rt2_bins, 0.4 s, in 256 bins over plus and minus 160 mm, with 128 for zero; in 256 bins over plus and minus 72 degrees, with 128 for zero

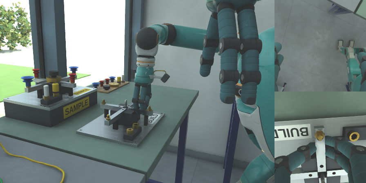R 494 39 884, 2 5 -100, 36 93 5, 9, tips 0 -13 144, 12 13 146, -12 13 146. L 392 465 1088, 0 0 -100, 0 -100 0, 126, tips 0 75 145, 12 -74 147, -12 -74 147. Base. Camera 497 790 1150, 2 -96 -26, -100 -3 3

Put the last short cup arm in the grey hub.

0 128 128 126 128 128 128 237 128 103 142 128 148 138 128 148 138 128 128 128 128 128 128 0 128 128 128 128 128 128 128 128 128 128 128 128
